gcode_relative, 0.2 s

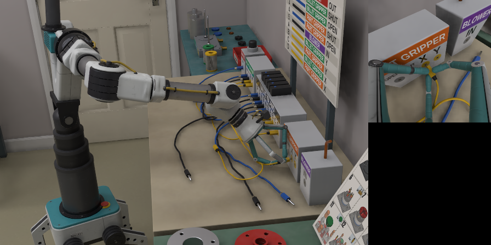R 543 -772 32, 55 -50 -67, -83 -27 -49, 10, tips 0 -8 164, 11 7 167, -13 5 168. Base. Camera -252 -1905 877, 33 83 -45, 91 -40 -6

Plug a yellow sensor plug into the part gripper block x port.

G91 G1 X1.6 Y0.3 Z2.0 A-0.1 B-0.1 C0.1 S0.0
